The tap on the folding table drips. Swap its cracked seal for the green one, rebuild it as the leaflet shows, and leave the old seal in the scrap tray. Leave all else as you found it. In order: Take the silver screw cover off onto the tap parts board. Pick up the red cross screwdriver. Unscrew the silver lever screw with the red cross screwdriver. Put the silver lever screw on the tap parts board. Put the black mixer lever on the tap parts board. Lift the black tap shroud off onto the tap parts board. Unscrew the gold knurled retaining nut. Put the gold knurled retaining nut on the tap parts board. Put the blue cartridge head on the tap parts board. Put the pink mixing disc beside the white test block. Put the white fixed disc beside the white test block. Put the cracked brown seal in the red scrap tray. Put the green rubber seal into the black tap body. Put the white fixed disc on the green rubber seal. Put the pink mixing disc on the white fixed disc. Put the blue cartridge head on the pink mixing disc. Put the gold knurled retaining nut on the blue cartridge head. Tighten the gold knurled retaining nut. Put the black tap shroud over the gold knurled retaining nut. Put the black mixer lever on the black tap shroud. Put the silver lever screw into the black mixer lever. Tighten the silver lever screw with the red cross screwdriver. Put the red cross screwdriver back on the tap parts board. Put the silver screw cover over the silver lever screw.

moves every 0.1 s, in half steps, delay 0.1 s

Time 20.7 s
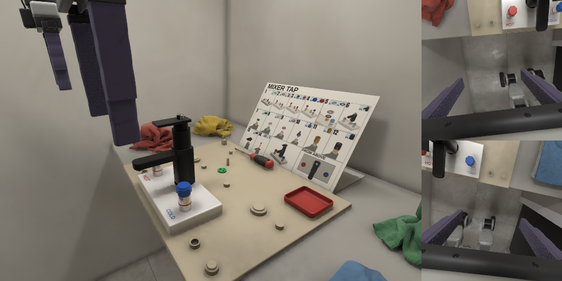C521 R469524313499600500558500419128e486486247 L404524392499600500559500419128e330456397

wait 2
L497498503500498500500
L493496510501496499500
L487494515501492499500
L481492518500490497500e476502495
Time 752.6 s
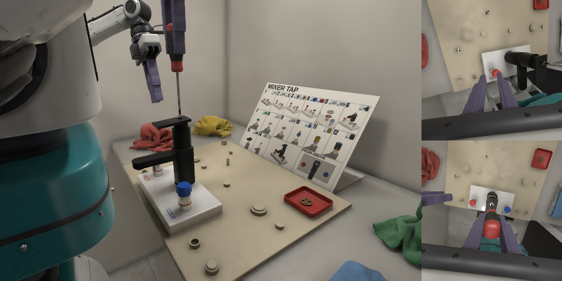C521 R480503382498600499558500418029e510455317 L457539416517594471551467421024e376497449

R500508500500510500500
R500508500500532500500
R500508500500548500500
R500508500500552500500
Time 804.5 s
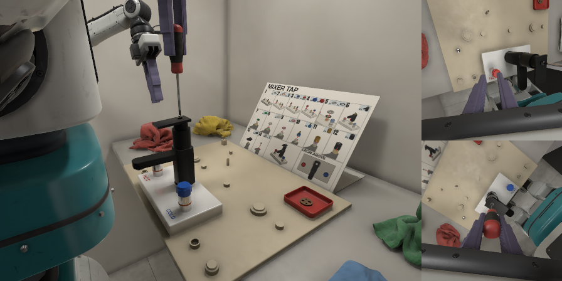C521 R479504382498600501443500418029e506447312 L457539416517594471551467420024e376497449

R499508501499552499500
R499510501499552499500
R500508500500552500500
R500508500500552500500
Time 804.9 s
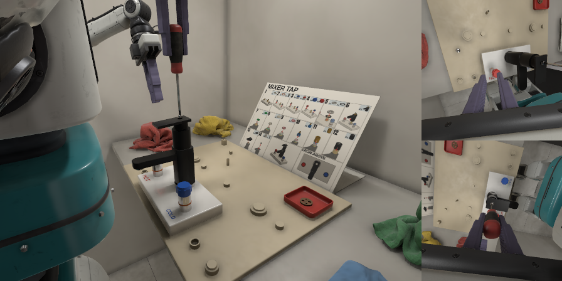C521 R479504383500600501416500446029e503445311 L457539416517594471551467421024e376497449

R500510500500554500500
R500510500500554500500
R500508500500552500500
R500508500500552500500
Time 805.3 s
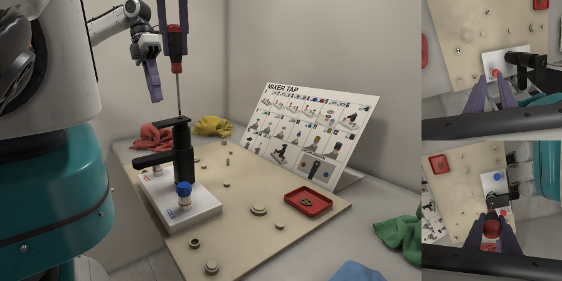C521 R479504383500600502401500484029e501442310 L457539416517594471551467420024e376497449

R499510501499552499500
R499510501499552499500
R500510500500554500500
R500508500500554500500
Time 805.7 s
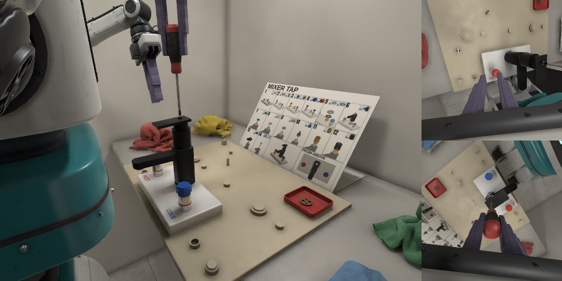C521 R479504383501600502403501523029e497440309 L457539416517594471551467420024e376497449

R501508501499552501500
R501510501499552501500
R500504500500538500500
R499498499
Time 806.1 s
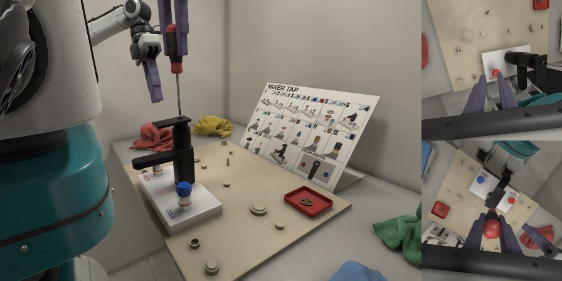C521 R479504383501600501419500558029e494438309 L457539416517594471551467420024e376497449

R500498500500498500500
R500496500500490500500
hold
R500496500
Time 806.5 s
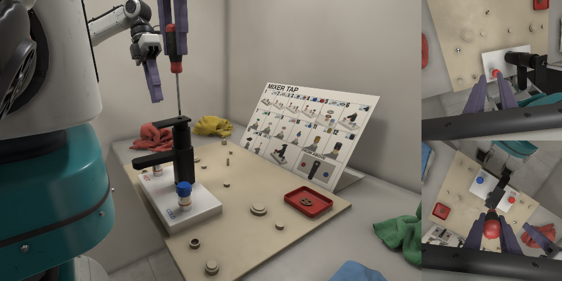C521 R479504383501600501418500557029e494438308 L457539416517594471551467421024e376498449

R500496500500498500500
R500494500
hold
hold
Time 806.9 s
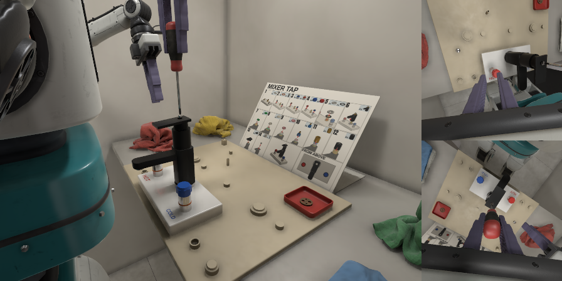C521 R479503383501600501417500556029e494438308 L457539416517594471551467420024e376497449

hold
R500500500
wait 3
R500500500500480500500
R500500500500446500500
R500500500500424500500
R499500501500418500500
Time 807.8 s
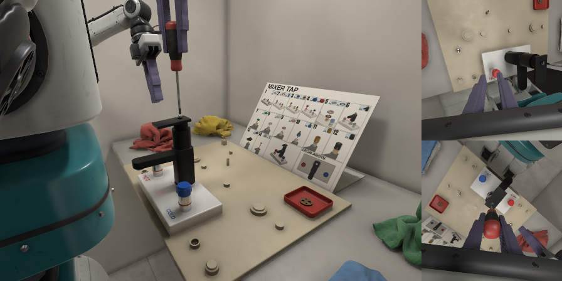C521 R479503383501600501408500539029e496439309 L457539416517594471551467421024e376497449

R497500500500418500500
R499498499500418500500e520516506
R501500499500418500500e518516507
R500500503499418501500e520520509
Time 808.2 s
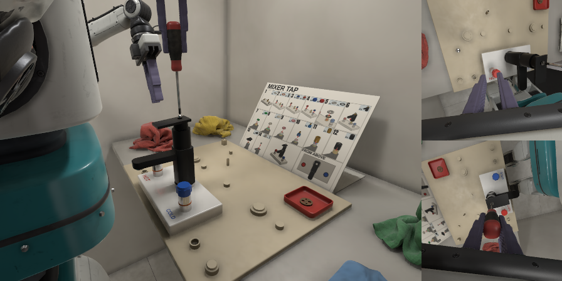C521 R479503383500600502403501477029e502443310 L457539416517594471551467421024e376498449

R501500501499416501500e520522512
R499500499500416500500e518520510
R499500499500418500500e517520509
R500500500500418500500e515520510
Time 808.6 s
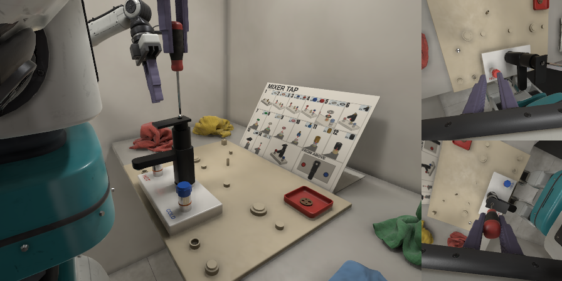C521 R479503382499600501436500423029e506448313 L457539416517594471551467421024e376497449

R501500499500416500500e513522510
R500500500500416500500e511520512
R500500500500418500500e510520513
R500500500500418500500e508518511
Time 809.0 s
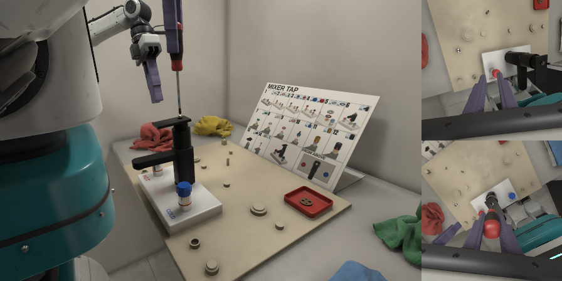C521 R479503382498600500495500400029e509452315 L457539416517594471551467421024e376498449

R500500500500416500500
R500500500500416500500e503510509
R501500499500418500500e497500503
R501500499500418500500e496494498
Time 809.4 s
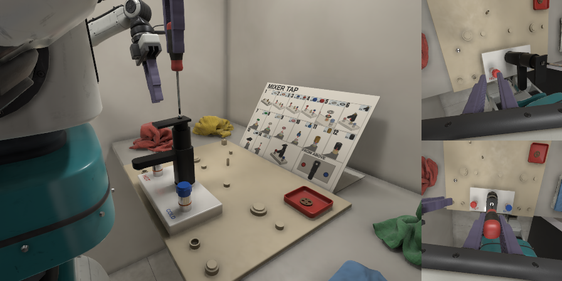C521 R480503382498600499555500417029e511456317 L457539416517594471551467421024e376498449

R500500500500436500500e494490497
R500500500500470500500e496492498
hold
hold
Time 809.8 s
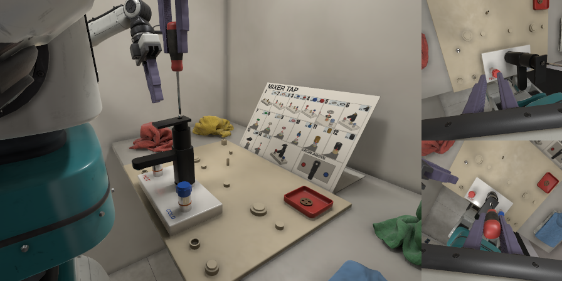C521 R480503382499600499586500449029e510455317 L457539416517594471551467420024e376497449

R501498501500500500500
hold
hold
hold
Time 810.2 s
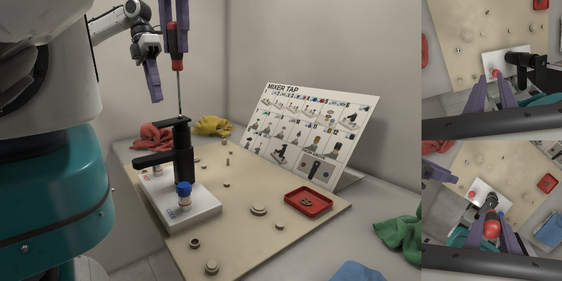C521 R480503382499600499586500449029e510455317 L457539416517594471551467421024e376498449

hold
R499500499
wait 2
R499500501
hold
R500500500
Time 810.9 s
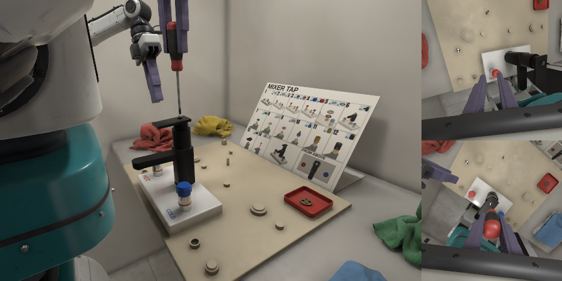C521 R480503382499600499586500449029e510455317 L457539416517594471551467421024e376498449

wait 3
R500500500
R500502500
R500504500
R500506500
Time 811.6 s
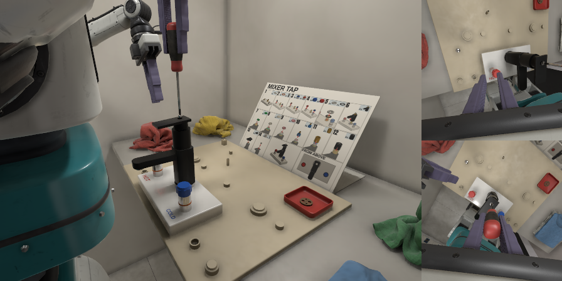C521 R480503382499600499586500449029e510455317 L457539416517594471551467421024e376498449

R500506500
R500504500
R500506500
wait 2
R500504500
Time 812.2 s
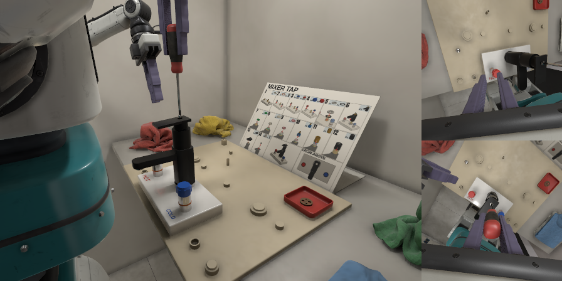C521 R480504382499600499586501449029e510455317 L457539416517594471551467420024e376497449

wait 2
R500506500
hold
R500508500
hold
R500508500500510500500
R500508500500532500500
R500508500500548500500
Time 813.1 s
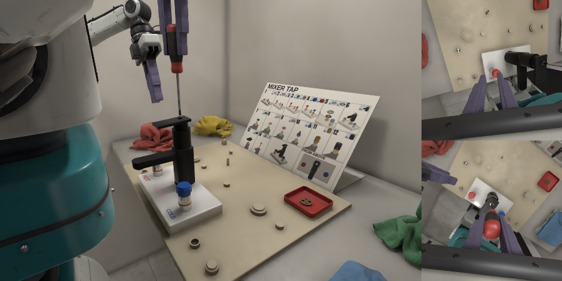C521 R480504382499600499582501443029e510455316 L457539416517594471551467420024e376498449

R497508503499552499500
R497508503499552499500
R500508500500552500500
R500508500500552500500
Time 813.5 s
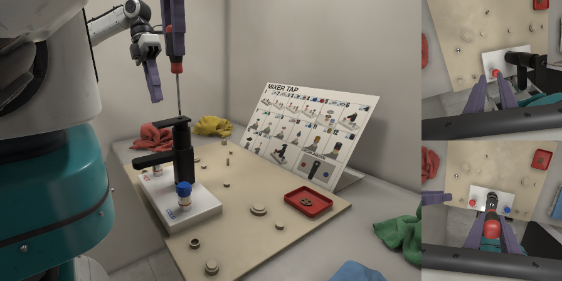C521 R480504382499600499554500416029e509453316 L457539416517594471551467421024e376498449

R500508500500552500500
R500508500500554500500
R500508500500554500500
R500508500500552500500
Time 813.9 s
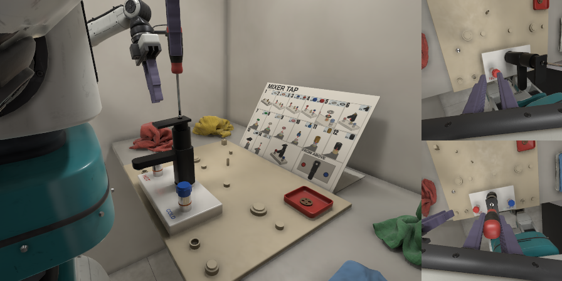C521 R479504382499600500517501401029e508451314 L457539416517594471551467420024e376498449

R501508501499552501500
R501508501499552501500
R500508500500552500500
R499508501499552499500
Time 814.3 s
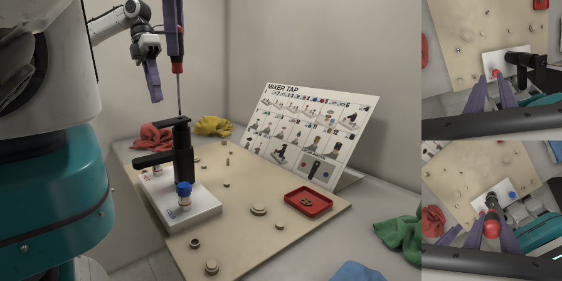C521 R479504382498600501478500403029e506449313 L457539416517594471551467420024e376498449

R499508501499554499500
R500508500500554500500
R500510500500552500500
R500508500500552500500
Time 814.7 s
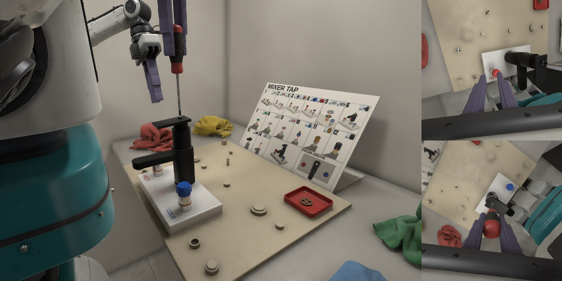C521 R479504382499600501441500419029e504446312 L457539416517594471551467420024e376498449

R500508500500552500500
R500508500500552500500
R499508501499554499500
R499508501499554499500
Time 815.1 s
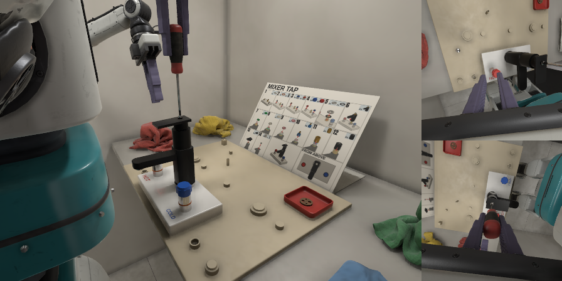C521 R479504382499600502414500448029e502443310 L457539416517594471551467420024e376498449

R500510500500552500500
R500508500500552500500
R501508501499552501500
R501510501499552501500
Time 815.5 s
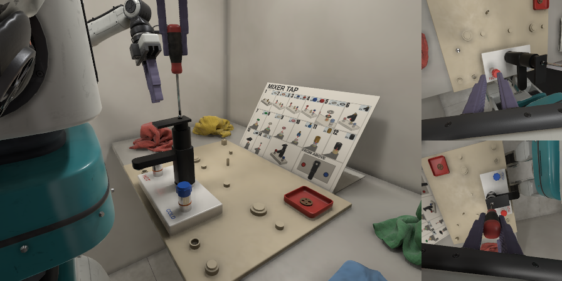C521 R479504383500600502401500486029e499441309 L457539416517594471551467420024e376498449

R500508500500554500500
R499508501499554499500
R499508501499552499500
R500510500500552500500
